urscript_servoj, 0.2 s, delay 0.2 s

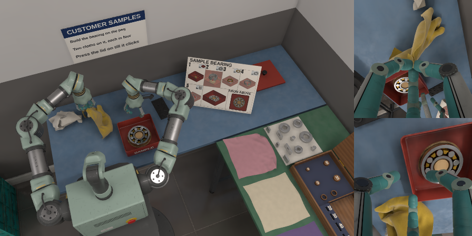R joints 112 42 -115 96 -103 95 61, 519 -253 144, 0 0 -100, -76 65 0, 50, tips 0 -33 146, 29 17 147, -29 17 147. L joints 107 6 -91 68 -117 112 26, 579 -10 237, 11 -3 -99, 99 2 11, 1, tips 0 9 143, 9 -4 143, -6 -3 143. Torso joints 306. Base. Camera -441 -119 1560, 50 -19 -84, -35 -94 1
servoj([1.9585, 0.7309, -2.0032, 1.6806, -1.8024, 1.6558, 1.0686]) # right
rq_move(165) # right
set_thumb([0.000, -0.033, 0.146]) # right
set_index([0.029, 0.017, 0.147]) # right
set_middle([-0.029, 0.017, 0.147]) # right
servoj([1.8610, 0.1121, -1.5929, 1.1795, -2.0361, 1.9599, 0.4525]) # left
rq_move(254) # left
set_thumb([0.000, 0.009, 0.143]) # left
set_index([0.009, -0.004, 0.143]) # left
set_middle([-0.006, -0.003, 0.143]) # left
set_torso([0.306])
set_base([0.000, 0.000, 0.0000])

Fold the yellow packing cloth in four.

servoj([1.9571, 0.7314, -2.0035, 1.6800, -1.8029, 1.6545, 1.0682]) # right
rq_move(164) # right
set_thumb([0.000, -0.033, 0.147]) # right
servoj([1.9442, 0.2051, -1.4867, 1.3760, -2.1243, 1.9191, 0.5899]) # left
rq_move(251) # left
set_thumb([0.000, -0.003, 0.137]) # left
set_index([-0.010, 0.006, 0.131]) # left
set_middle([0.012, 0.006, 0.130]) # left
set_base([0.000, 0.000, 0.0004])
